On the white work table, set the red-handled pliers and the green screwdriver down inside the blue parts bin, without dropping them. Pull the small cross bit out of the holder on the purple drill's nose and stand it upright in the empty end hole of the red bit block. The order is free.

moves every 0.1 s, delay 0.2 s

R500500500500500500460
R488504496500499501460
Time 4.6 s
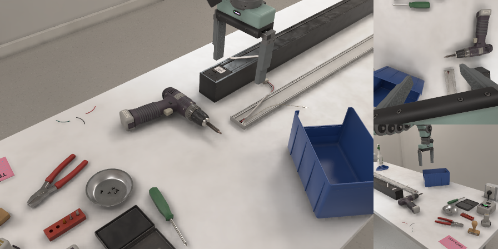C542 R531623425500600500433500574110e490546461

R471512492499498501460e473496493
R456518488499497502500e463495489
R449519487500496503500
R451520488501496503461
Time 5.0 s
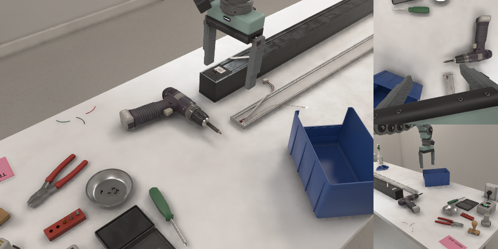C542 R523627423498600499431500573109e485546460

R449521487501496503500
R449521486500496503500
R449520485500496503500
R449520488500496502500
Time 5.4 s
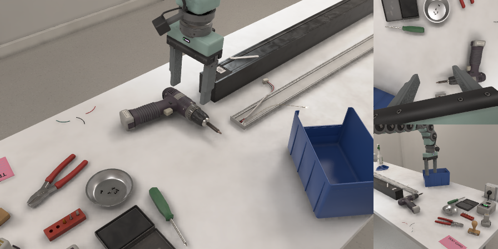C542 R501635418494600499427496568073e470546456

R450520486499496501500e466498490
R449521487499496502500e472489487
R451519486499496502500e480480483
R449519487498496501500e484481484
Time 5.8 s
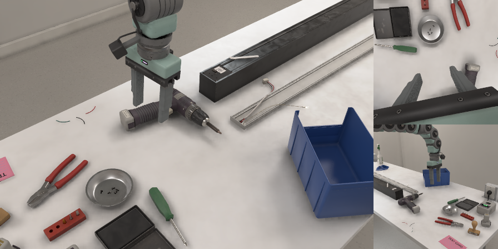C542 R480645412491600498423494564066e456547452

R450517486497496500500e481488488
R449519488496497501500
R450518488495496501500
R450520490495495501500e468511499
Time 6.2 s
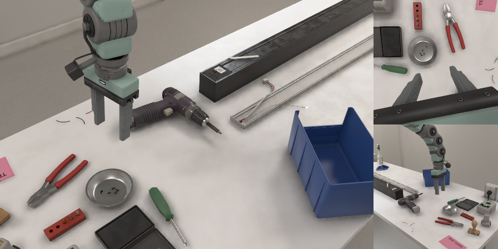C542 R458653407490599495420495559066e447541445

R450520489494495500500e466510500
R451520491494495500500e467512499
R452518490494496501500e464516503
R465513492495497501500e471515505
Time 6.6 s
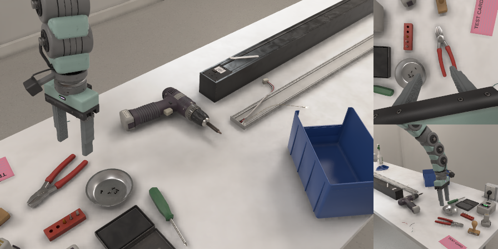C542 R437662402490599488416498554066e434545444

R484507496e486507504
Re499500501
R501500500
hold
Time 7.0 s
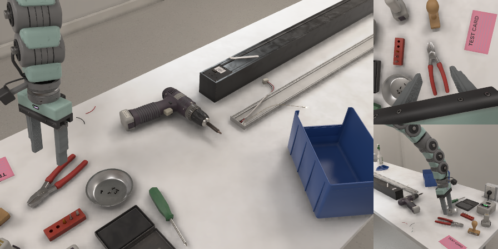C542 R424666400489598482414500551066e423550445

R501509498
R501526495500499500500
R500537495
R499537498
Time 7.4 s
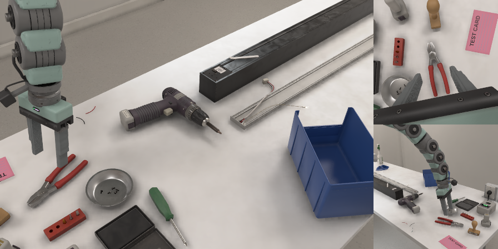C542 R425669399489598482414500551066e423551445

R499530498
R499524499
R499516499
R499508500
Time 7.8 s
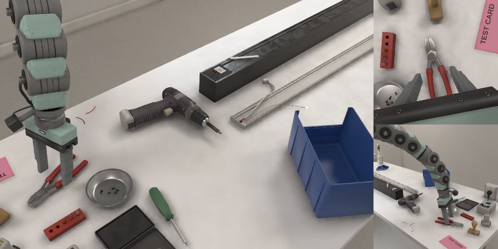C542 R424683398490598483414500551066e422568446

hold
hold
hold
R500500500500500500460
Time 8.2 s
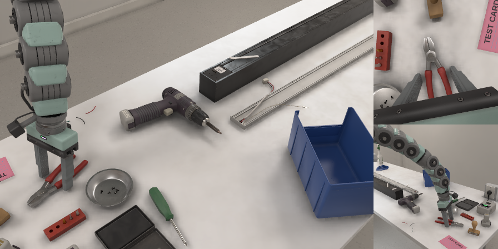C542 R424686398489598482414500551066e422573447

R500500500500500500460
R500500500500500500460
R500500500500500500460
R500500500500500500460
R500500500500500500490
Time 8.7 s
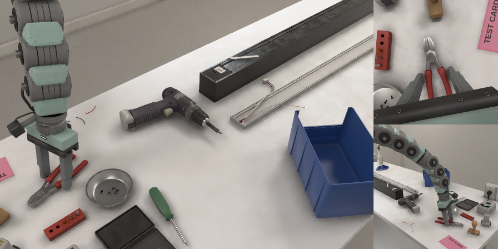C542 R424686398489598482414500551054e422573447

R500500500500500500490
R500500500500500500490
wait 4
R501482498
R501463495500501500500
R498451491501502500500
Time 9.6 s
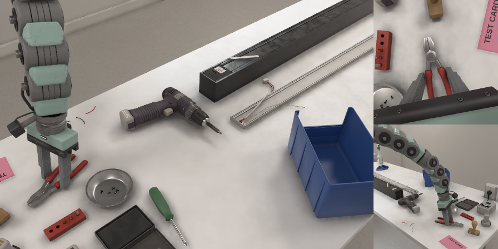C542 R424686398490598482414500551049e422573447

R500451491502503500500
R501452491502503500500
R501451489502504500500
R501452488501504500500
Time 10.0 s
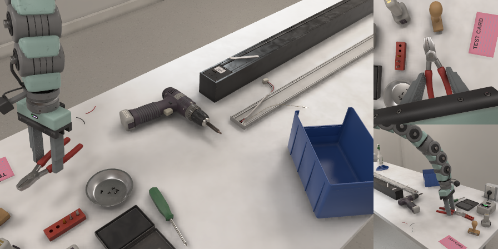C542 R424666395489598482415500553049e422555444

R502452487500504500500
R502453488500505500500
R501452486499506500500
R502454486499505499500
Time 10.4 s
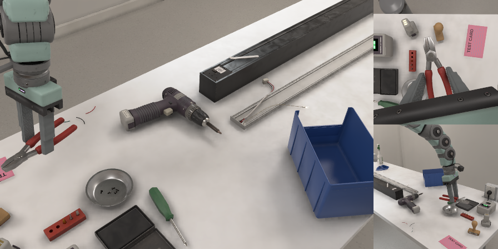C542 R425646391487598484419499558049e422540444

R501460489500504499500
R501474492500503500500
hold
hold
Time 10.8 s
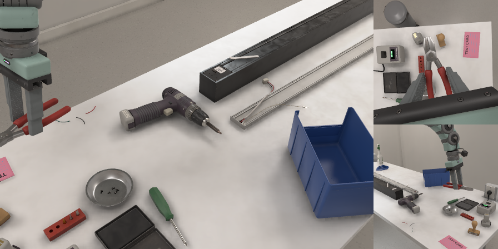C542 R425628385487598483423500563049e421530444

hold
hold
hold
B500501503
B500503510
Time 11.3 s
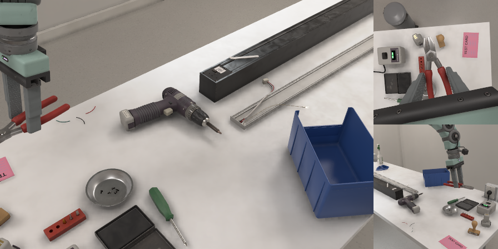C542 R425628385486598484423500564049e422529444

R501499499 B501506521
B502510533
B502513544
B501516553
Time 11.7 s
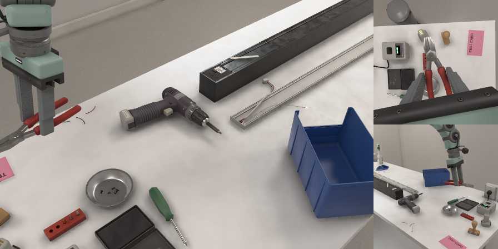C542 R434628383487598483421500561049e426529442

B501518561
B502520568
B502521573
B502523576
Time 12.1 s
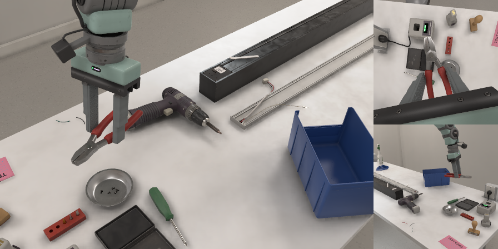C542 R470627377490598481411500546049e450529435

B502523577
B502523578
B502522576
B502521572
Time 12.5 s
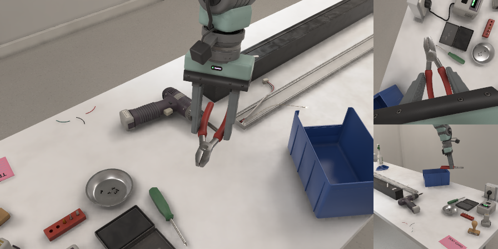C542 R520627380494598480403500525049e487529431

B502520567
B502518561
B501516553
B501513543
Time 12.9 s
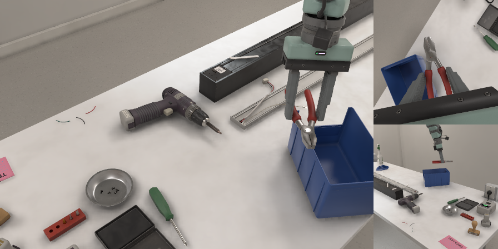C542 R564627392499598479400500503049e522529435

B501510533
B501506522
B501503510
hold
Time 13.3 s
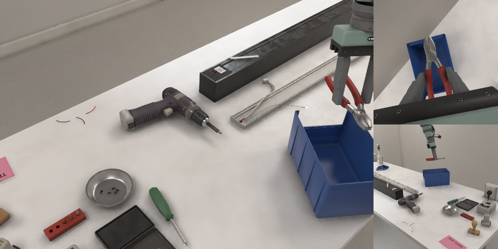C542 R588627403502598479400500491049e543529442

hold
hold
hold
hold
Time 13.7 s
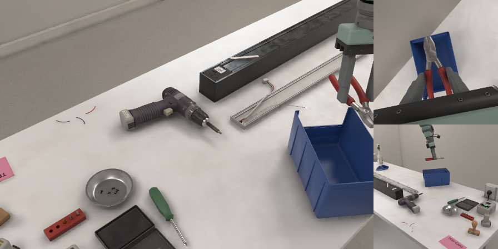C542 R590627404502598479400500490049e545529443

R500502500
R500509500e500509500
R500517500e500517500
R500523501e500523500
R501523500e500521501
R500522500e501521500
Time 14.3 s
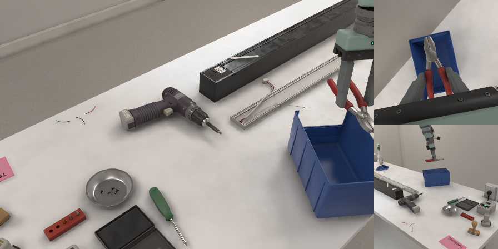C542 R590632404502598479400500490049e546533443

R500519499e500519500
R500519499e499520500
R500520500e499522500
R499520500e499521500
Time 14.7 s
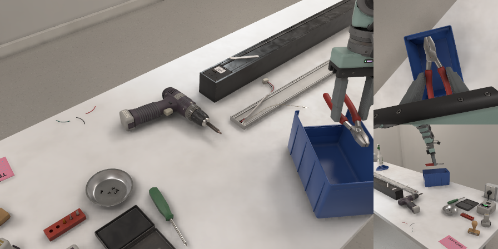C542 R590641404502598479400500490049e546542443

R500515500e498518500
Re499510500
R501501500
hold
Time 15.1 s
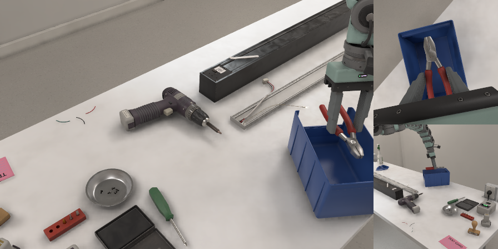C542 R590650404502598479400500490049e545550443

hold
hold
R497521495500501502500
R494542490500501504500
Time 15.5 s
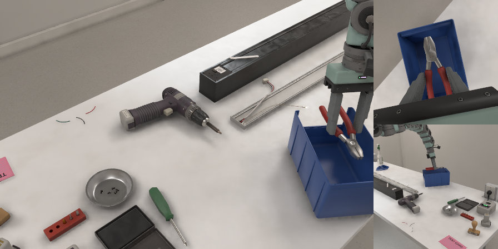C542 R590650404502598479400500490049e545551443

R494553492500501504500
R494552494499500504500
R496546496499500503500
R498538496498500502500
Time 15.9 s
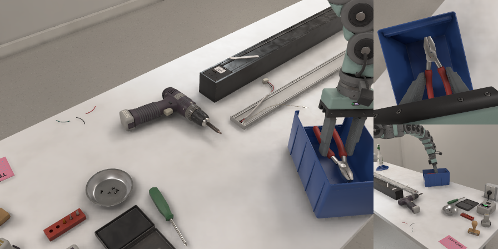C542 R588667401496598480400495492049e550562440

R498530496498500501500
R498524497
R498513498499500501500
hold
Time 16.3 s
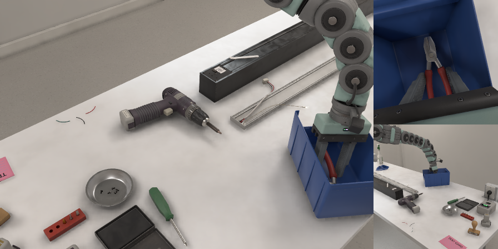C542 R586682400493598479401491492049e552581443

R501499499
hold
hold
R500500499500500500514
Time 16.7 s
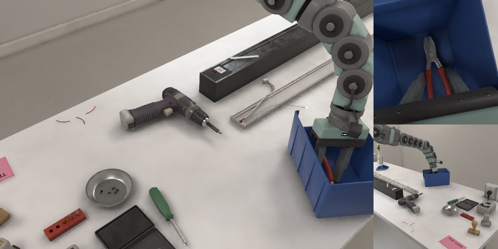C542 R586684399493597478401491492049e553586444

R499500499500500500507
hold
hold
hold
hold
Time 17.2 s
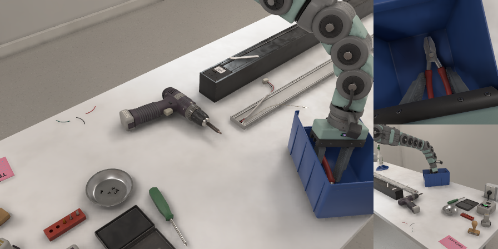C542 R586685399493597478401491492051e553586444

hold
hold
R502482501500500499485
R504463501500500498500e493459489
R504449497500500497500e491448488
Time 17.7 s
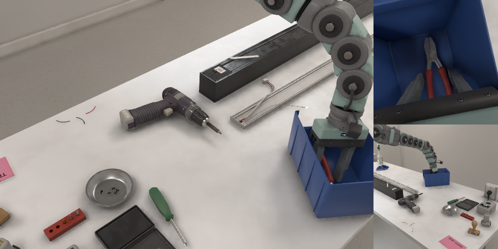C542 R586684399493597479401491492056e553586444

R503447499502499497500e489451492
R500445498502498498500
R494450497503498499500
R478463494504497501500
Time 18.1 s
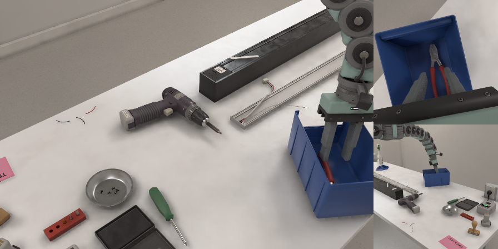C542 R587663399497597478401495491041e549566440

R461480491506496504500
R449494490507495505500
R448502491508495504500
R445508491508495503500
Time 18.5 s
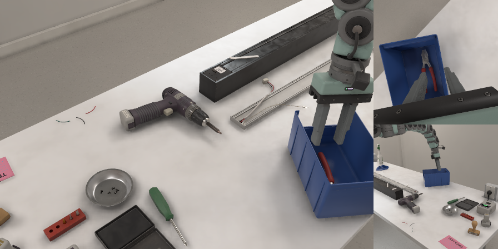C542 R576650396496598483401493486041e539553437

R447509491507495502500
R447510490507495502500
R449510489507494501500
R449511489506494499500
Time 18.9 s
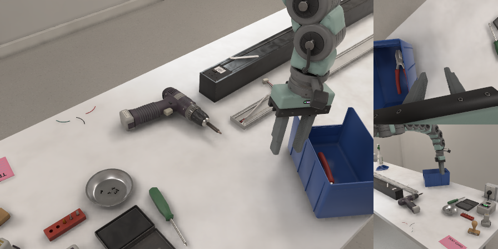C542 R553653392493599492403491478041e523553430

R448511489505494498500
R448511490505494498500
R448511490504494498500
R448511490503494497500
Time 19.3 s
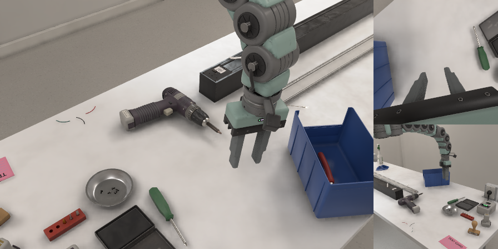C542 R531658387495600500405495468041e506555424

R448511491502494497500
R448511491500494497500
R448511491499494497500e461501498
R449511493498495499500e470496498
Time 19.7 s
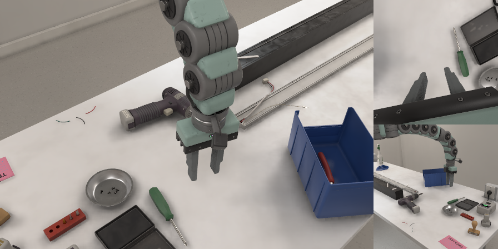C542 R509662383499600503409500460041e488558420

R455508494497495500500e478492499
R472504497
hold
R501500500
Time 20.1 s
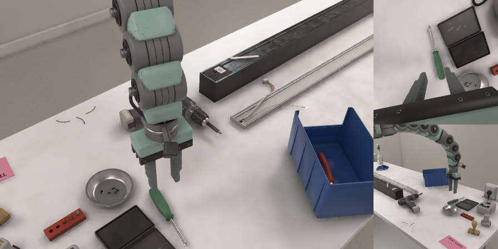C542 R489666381500600501412501453041e474557420

hold
R500503500
R502518500499499500500
R502533501
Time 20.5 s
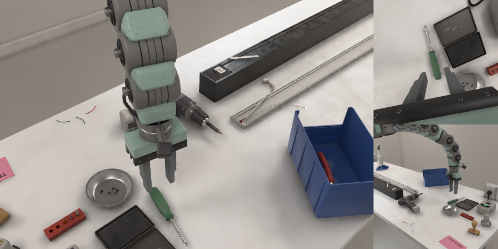C542 R488667381500600500412500453041e473556420

R501537502500499500500
R501532500
R501525500
R500519500
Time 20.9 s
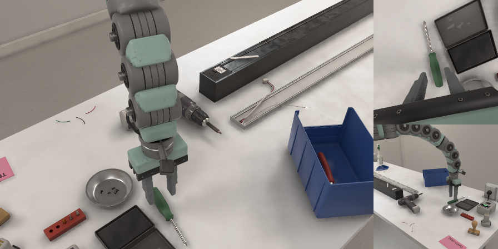C542 R488679381501600501413501451041e474564417

R499512500
hold
hold
hold
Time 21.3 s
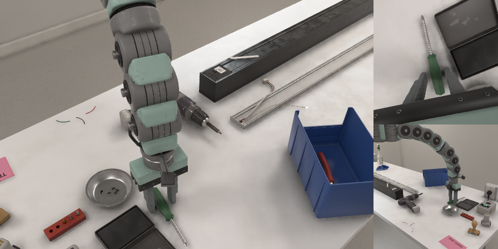C542 R488686381500600500413501451041e475571415

hold
hold
R500500500500500500460
hold
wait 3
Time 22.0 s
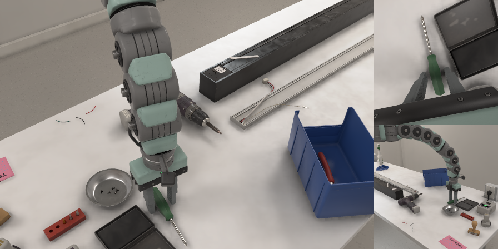C542 R488686381500600500413500451041e475571415

hold
hold
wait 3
R505479500500501500500
R510459501501502501500
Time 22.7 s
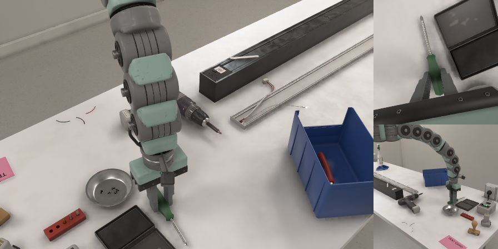C542 R488686381500600500413500451025e475571415

R517452502503503502500
R527456505505503501500
R537463509506504501500
R542469512506505501500
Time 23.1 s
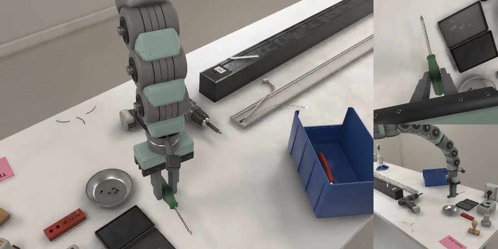C542 R492673381499600500411499454025e478560418

R548477515505505500500
R550481516505505500500
R551484516504505500500
R551485516502505500500
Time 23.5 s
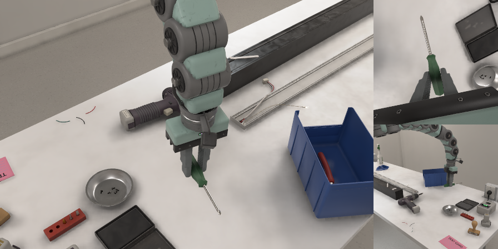C542 R509659385498600507409501460025e489552419

R551487516501505501500
R551488516500505501500
R551490516499506500500
R550492517498506500500e532501512
